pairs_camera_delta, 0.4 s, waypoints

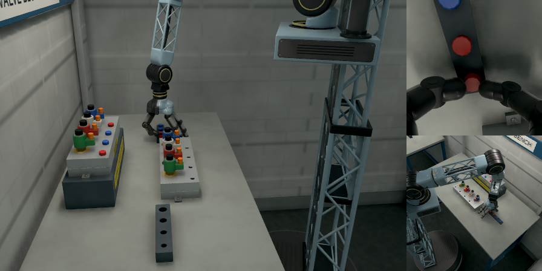R -183 2 1669, -1 92 39, 99 7 -13, 13, tips 0 -21 158, 30 103 172, 0 15 160, -30 107 171. Base. Camera 684, 1 -92 -39

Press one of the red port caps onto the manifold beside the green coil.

position x=+8 y=-48 z=-40 rotation rx=+0.0 ry=-0.2 rz=-0.1 grip=-13 thumb thumb_x=+0 thumb_y=+5 thumb_z=-3 index index_x=+0 index_y=-8 index_z=+4 middle middle_x=+0 middle_y=-7 middle_z=-4 ring ring_x=+0 ring_y=+1 ring_z=-2 | base forward=+0 left=+0 turn_left=+0.0
